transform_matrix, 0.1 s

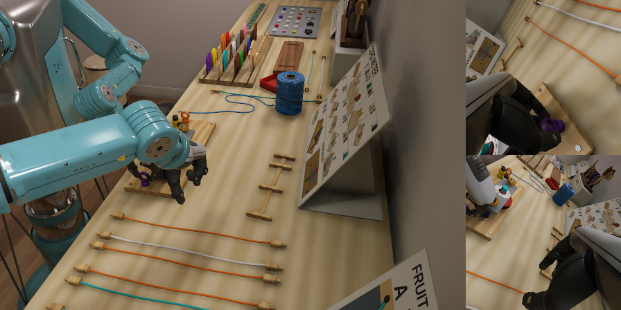R 389 -340 152, 0 0 -100, 62 79 0, 25, tips 15 19 124, 15 75 125, 7 43 74. L 290 -148 47, -8 24 -97, -90 40 18, 11, tips 15 -28 124, 16 -63 125, 6 -45 62. Base. Camera 376 -909 643, 14 79 -59, 98 -18 -1
right matrix: -0.787 0.617 -0.004 0.389 0.617 0.787 0.004 -0.340 0.005 0.001 -1.000 0.152; gripper: 0.025; thumb: 0.015 0.019 0.124; index: 0.015 0.075 0.125; middle: 0.007 0.043 0.074
left matrix: -0.427 -0.900 -0.083 0.290 -0.885 0.397 0.242 -0.148 -0.185 0.177 -0.967 0.047; gripper: 0.011; thumb: 0.015 -0.028 0.124; index: 0.016 -0.063 0.125; middle: 0.006 -0.045 0.062
base: 0.000 0.000 0.000

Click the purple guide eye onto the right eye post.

right matrix: -0.787 0.617 -0.004 0.390 0.617 0.787 0.004 -0.340 0.006 0.001 -1.000 0.152; index: 0.015 0.074 0.125
left matrix: -0.427 -0.901 -0.083 0.290 -0.885 0.397 0.242 -0.148 -0.185 0.176 -0.967 0.046; gripper: 0.000; thumb: 0.017 -0.040 0.121; index: 0.016 -0.054 0.123
